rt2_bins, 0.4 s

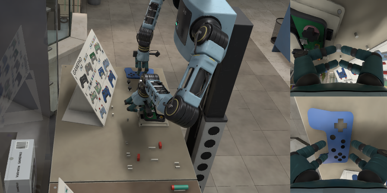R 198 -325 29, 1 0 -100, -1 100 0, 54, tips 19 -35 118, 19 35 118, -19 35 118, -19 -35 118. L 264 28 47, 12 -35 -93, 96 29 1, 8, tips 19 12 109, 19 -12 109, -19 -8 107, -19 9 106. Base. Camera 520 1326 1069, -18 -79 -58, -98 13 12

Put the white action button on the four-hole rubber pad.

0 128 128 128 128 128 128 132 128 128 128 128 128 128 128 128 128 128 128 128 93 69 127 128 128 88 255 128 128 128 128 128 128 128 128 128 128 128 128 128 128 128
